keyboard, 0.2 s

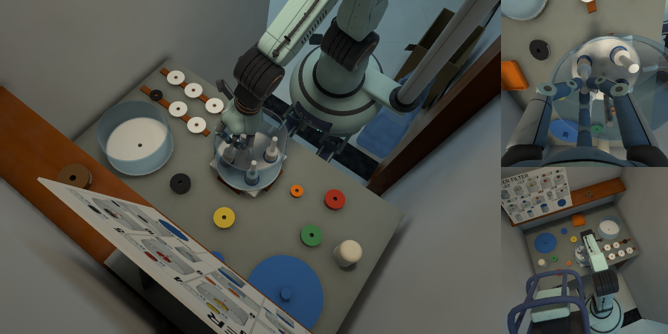R 2 768 426, -17 98 -2, 98 17 13, 9, tips 0 -12 146, 10 6 147, -12 7 146. Base. Camera 916, 5 91 42, 100 -6 0

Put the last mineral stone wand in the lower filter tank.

> f4 x9
